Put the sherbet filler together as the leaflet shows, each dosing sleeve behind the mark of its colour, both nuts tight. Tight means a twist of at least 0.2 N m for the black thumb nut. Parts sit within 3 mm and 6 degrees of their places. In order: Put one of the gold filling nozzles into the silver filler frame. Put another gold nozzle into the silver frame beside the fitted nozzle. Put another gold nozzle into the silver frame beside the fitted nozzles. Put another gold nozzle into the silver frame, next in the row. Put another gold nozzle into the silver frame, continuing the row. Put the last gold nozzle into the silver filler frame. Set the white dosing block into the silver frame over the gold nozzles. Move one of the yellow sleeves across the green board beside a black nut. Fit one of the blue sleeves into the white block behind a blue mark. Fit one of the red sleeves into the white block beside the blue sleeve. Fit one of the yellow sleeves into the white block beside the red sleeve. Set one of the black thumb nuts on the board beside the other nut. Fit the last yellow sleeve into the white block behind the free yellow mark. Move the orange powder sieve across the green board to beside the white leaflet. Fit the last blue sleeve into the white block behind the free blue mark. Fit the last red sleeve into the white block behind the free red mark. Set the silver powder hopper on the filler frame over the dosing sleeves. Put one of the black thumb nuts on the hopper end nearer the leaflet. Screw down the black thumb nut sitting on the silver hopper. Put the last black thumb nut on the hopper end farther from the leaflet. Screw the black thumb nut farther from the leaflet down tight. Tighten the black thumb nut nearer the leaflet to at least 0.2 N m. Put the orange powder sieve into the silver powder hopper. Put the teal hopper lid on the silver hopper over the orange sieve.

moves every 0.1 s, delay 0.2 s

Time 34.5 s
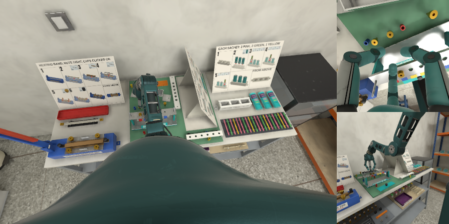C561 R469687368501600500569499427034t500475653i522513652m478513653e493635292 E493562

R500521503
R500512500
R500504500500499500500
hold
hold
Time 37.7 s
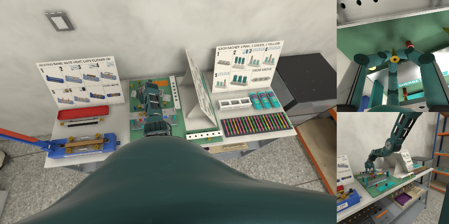C561 R469706374500600500569499427012t500489652i515509652m488507652e492630299 E493562

R504461492
R508455482500500501500
R510454473500501501500
R513459465500501500500t500508496i486493493m514493492
R513467462i486493492m514493492
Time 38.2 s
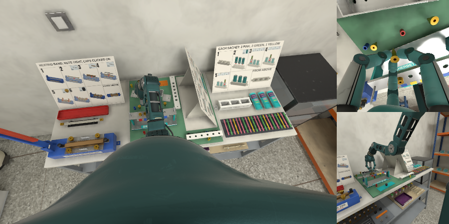C561 R471687369499600501569501427012t500489652i515509652m488507652e494635293 E493562

R511483465i486493492m514494492
R508498472i486493492m514494492
R504510484i486493492m514494492
R501515494i486493492m514494492
R500511499i486493493m514494493
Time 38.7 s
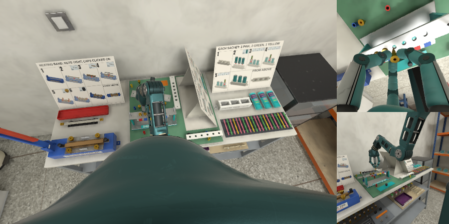C561 R476677353500600501568501427012t500489652i515509652m488507652e497641279 E493562

R500504500499500500500i486493493m514494493
Ri486493493m514494493
Ri485493492m514494492
R500501500500500499500i485493492m515494492
R498503502497500497500i485493492m515494492
R496507503494500495500i485493492m515494492
